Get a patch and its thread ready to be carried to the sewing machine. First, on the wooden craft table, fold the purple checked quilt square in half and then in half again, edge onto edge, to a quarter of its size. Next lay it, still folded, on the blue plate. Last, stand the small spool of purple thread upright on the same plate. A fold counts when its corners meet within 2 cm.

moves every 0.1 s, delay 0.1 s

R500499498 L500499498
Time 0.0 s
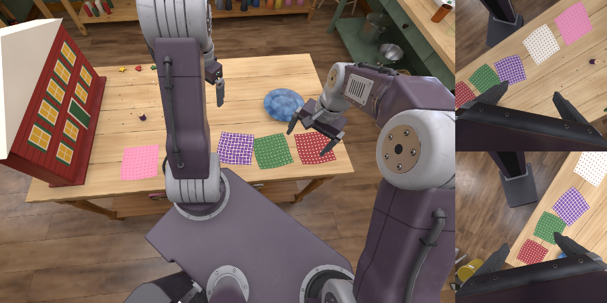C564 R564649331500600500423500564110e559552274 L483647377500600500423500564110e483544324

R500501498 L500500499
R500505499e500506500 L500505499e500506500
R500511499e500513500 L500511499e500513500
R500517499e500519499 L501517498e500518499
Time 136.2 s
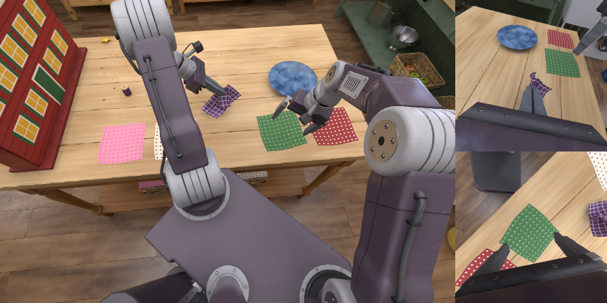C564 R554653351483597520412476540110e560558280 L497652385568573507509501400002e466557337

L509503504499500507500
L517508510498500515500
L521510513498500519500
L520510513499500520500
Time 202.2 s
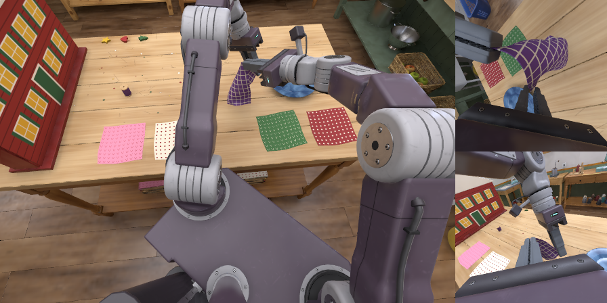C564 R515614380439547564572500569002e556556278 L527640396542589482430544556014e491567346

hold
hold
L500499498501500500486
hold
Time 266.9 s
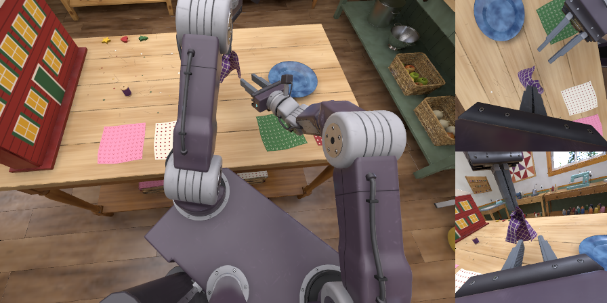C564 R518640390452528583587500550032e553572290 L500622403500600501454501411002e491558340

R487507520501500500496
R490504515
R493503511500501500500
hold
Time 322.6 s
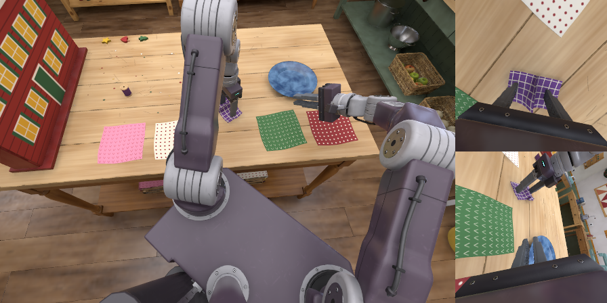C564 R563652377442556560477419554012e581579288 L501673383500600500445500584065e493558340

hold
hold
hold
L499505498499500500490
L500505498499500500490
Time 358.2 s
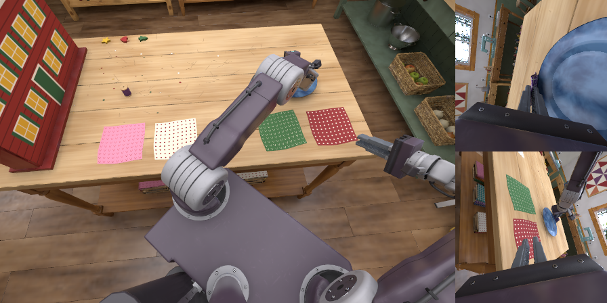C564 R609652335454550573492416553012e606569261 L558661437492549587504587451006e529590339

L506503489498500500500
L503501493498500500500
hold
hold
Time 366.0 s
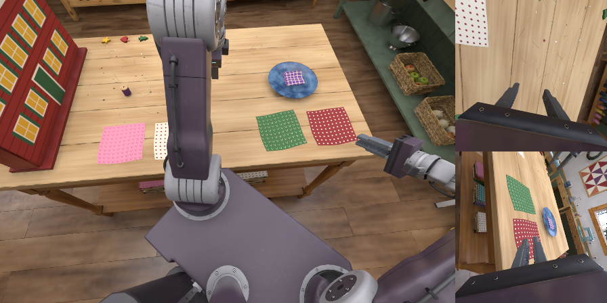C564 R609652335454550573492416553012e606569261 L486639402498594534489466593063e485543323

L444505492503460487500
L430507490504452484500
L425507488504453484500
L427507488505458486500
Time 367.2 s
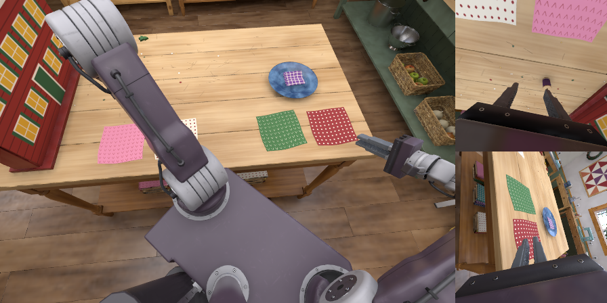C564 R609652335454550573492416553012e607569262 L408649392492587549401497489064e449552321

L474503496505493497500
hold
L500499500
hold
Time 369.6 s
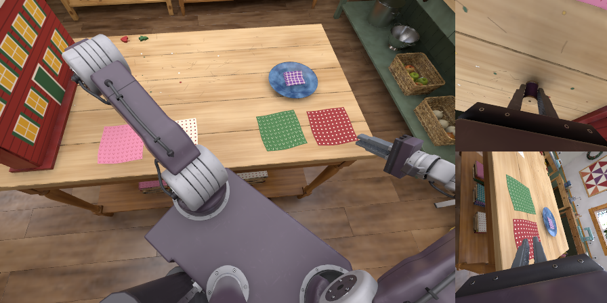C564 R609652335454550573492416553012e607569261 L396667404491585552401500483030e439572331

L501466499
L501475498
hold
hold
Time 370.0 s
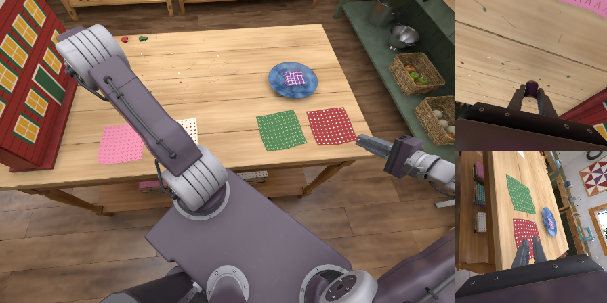C564 R609652335454550573492416553012e607569262 L396657404491585552401500483030e441567330

hold
L500499499
hold
L501498499
L502498499
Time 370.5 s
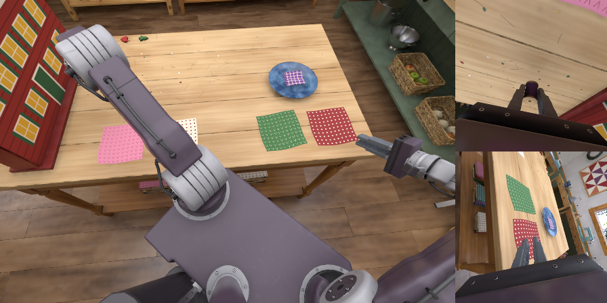C564 R609652335454550573492416553012e607569262 L396657404491585552401500483030e441567330

hold
hold
hold
L515497504
L531495509
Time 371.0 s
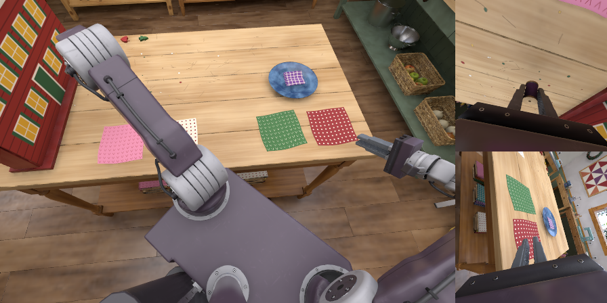C564 R609652335454550573492416553012e607569261 L397657404491585552401500483030e441567330

L540494512
L543494513
L547495513
L550495514
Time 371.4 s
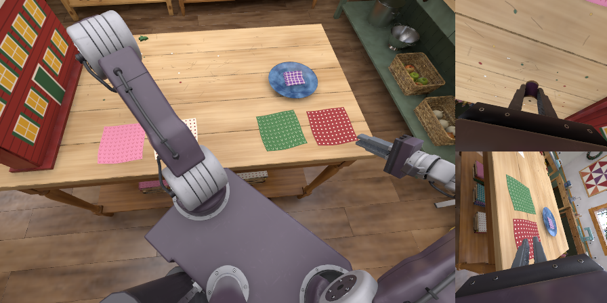C564 R609652335454550573492416553012e607569261 L414655410490585552402500483029e452560332

L552494514
L555493514500501499500
L558494514
L560494513500501500500
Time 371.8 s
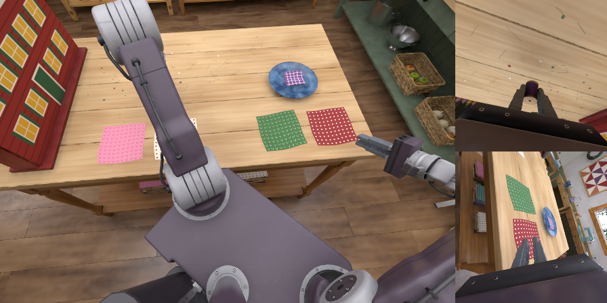C564 R609652335454550573492416553012e607569261 L437653416491585552401500483029e464556335

L563495512
L564495511
L566496509500501499500
L567497506
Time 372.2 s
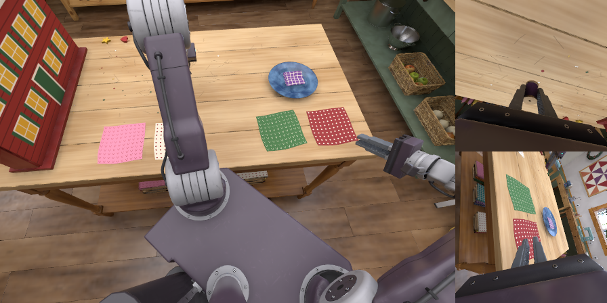C564 R609652335454550573492416553012e606569261 L464652422491585552401499484029e478554337

L567498503
L568499501
L568501498
L567502495
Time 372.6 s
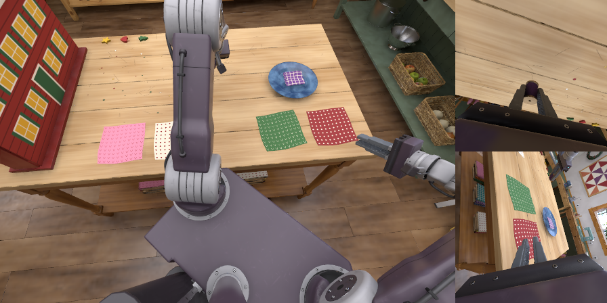C564 R609652335454550573492416553012e606569261 L489651423491585552401499485029e489555337

L565502493501501499500
L564503491
L563503489
L561504488
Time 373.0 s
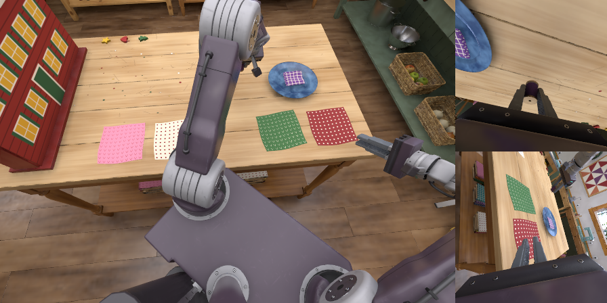C564 R609652335454550573492416553012e606569261 L517653421491585553401499485029e503558336

L559504487
L556505487500501499500
L553505486
L551505486
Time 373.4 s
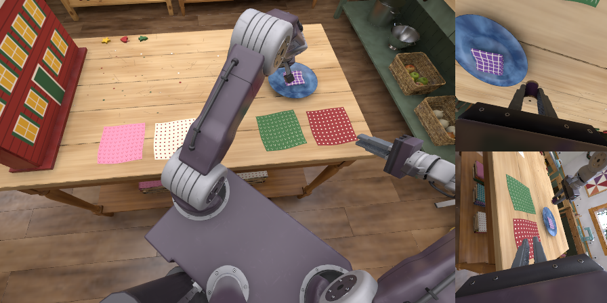C564 R609652335454550573492416553012e606569261 L545655415492585553401500485029e520566334

L547504487
L544504487
L540504488
L535503489500501499500
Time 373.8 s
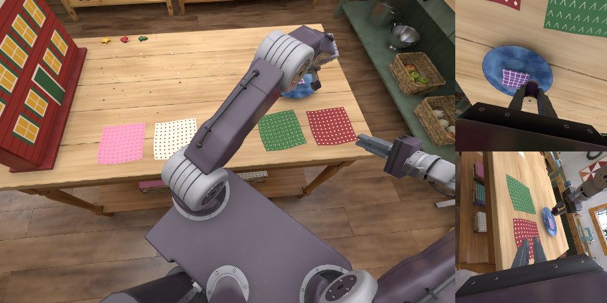C564 R609652335454550573492416553012e606569261 L565657409492585552401500485029e530576332

L521502493
hold
hold
hold
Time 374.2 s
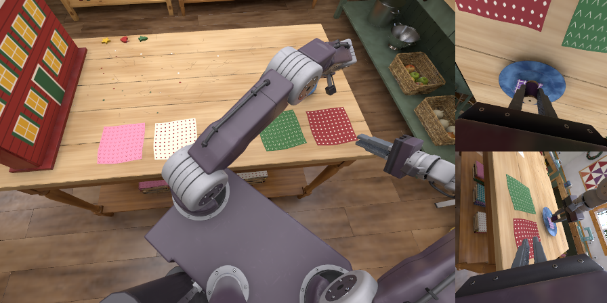C564 R609652335454550573492416553012e606569261 L573658407493585552401500486029e533579331

hold
hold
L498499501
hold
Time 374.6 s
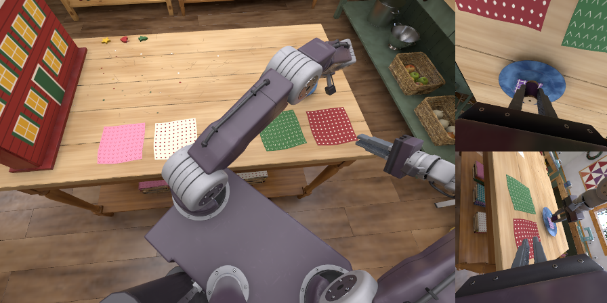C564 R609652335454550573492416553012e606569261 L573658407493585552401500486029e533579331

hold
hold
L498506501
L497512502
L497514502
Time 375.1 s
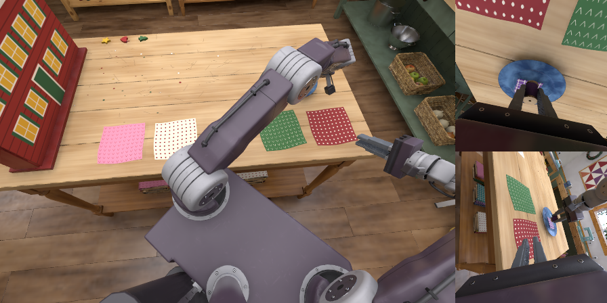C564 R609652335454550573492416553012e606569261 L573659408493585552401500486029e533580331

L497513501
L498511500
L499508500
L499504499
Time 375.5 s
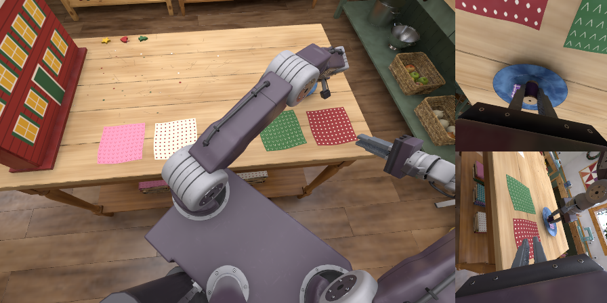C564 R609652335454550573492416553012e606569261 L572666408493585552401500486029e533583333

hold
hold
hold
hold
L499500500
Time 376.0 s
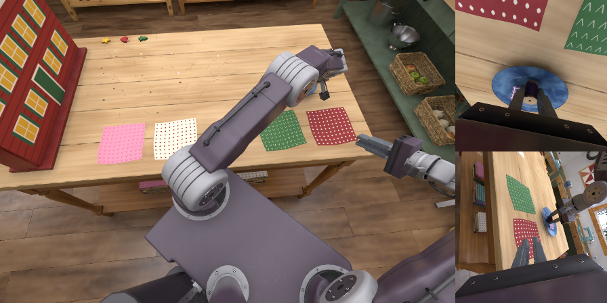C564 R609652335454550573492416553012e606569261 L572666408493585552401500486029e533584333

L499502501
L499504501
L499504500
L499504499
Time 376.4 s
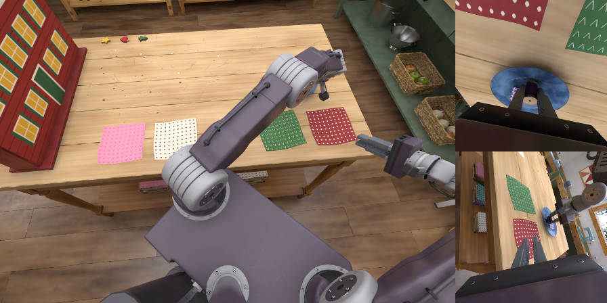C564 R609652335454550573492416553012e606569261 L572668409493585552401500486029e533585333

L499505499
L499499499
hold
hold
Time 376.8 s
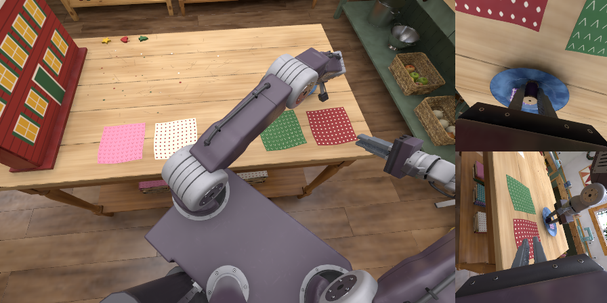C564 R609652335454550573492416553012e606569262 L572668409493585553401500486029e534585333

hold
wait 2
L500499499500500500517
L500498499500500501519
L499497498
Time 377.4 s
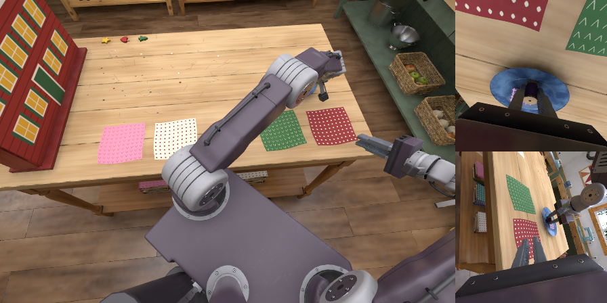C564 R609652335454550573492416553012e606569261 L572668409493585552401500486033e533585333

L499495497
L500488495
L500482492500500500506
L500473488
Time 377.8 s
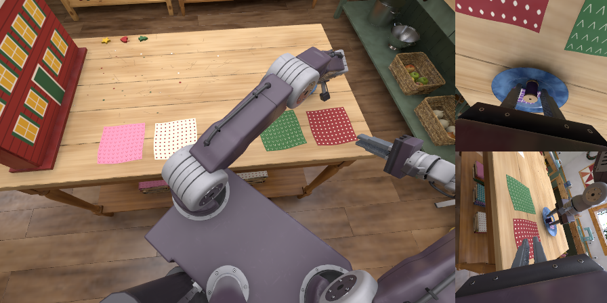C564 R609652335454550573492416553012e606569261 L572665407492585553401500486054e533582331

L500467486500500500503
L501466487
L501469489500500500503
L500470490
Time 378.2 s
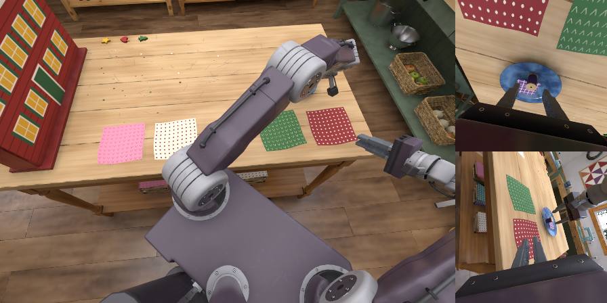C564 R609652335454550573492416553012e606569262 L573652402493585553401500487060e532572327

L500470490
L500470491
L500469492
L500468492
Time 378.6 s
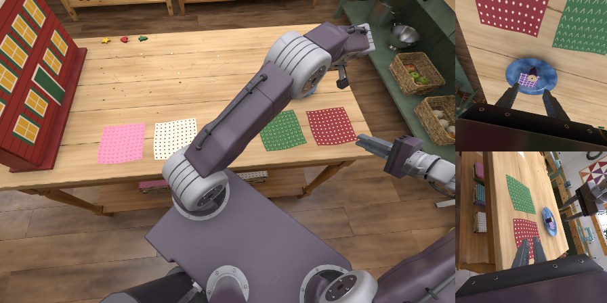C564 R609652335454550573492416553012e606569261 L573639399493585553401500487060e530565323

L500467491
L500463491
L500462491
L499474494
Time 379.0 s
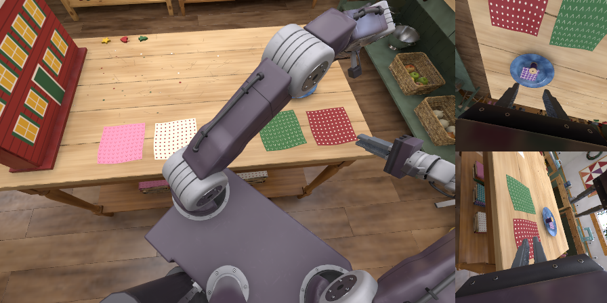C564 R609652335454550573492416553012e606569261 L574627396493585553401500487060e528561321

hold
L499499500
hold
hold
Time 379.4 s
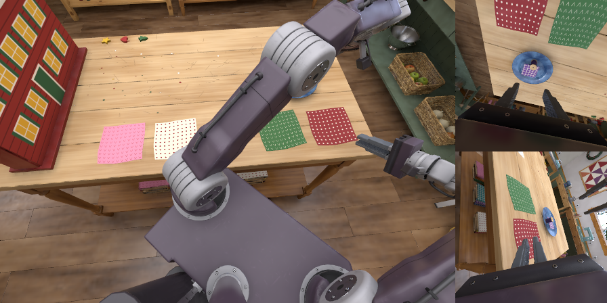C564 R609652335454550573492416553012e606569262 L574620394493585553401500487060e528560320

hold
hold
hold
hold
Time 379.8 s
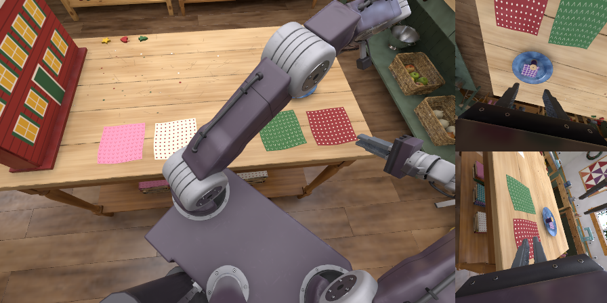C564 R609652335454550573492416553012e606569261 L574620394493585553401500487060e528560320

hold
hold
hold
hold
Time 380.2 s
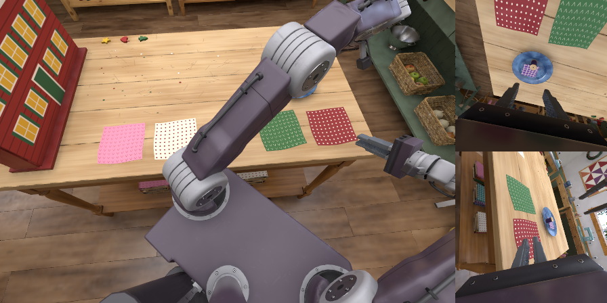C564 R609652335454550573492416553012e606569261 L574620394493585553401500487060e528560320

done
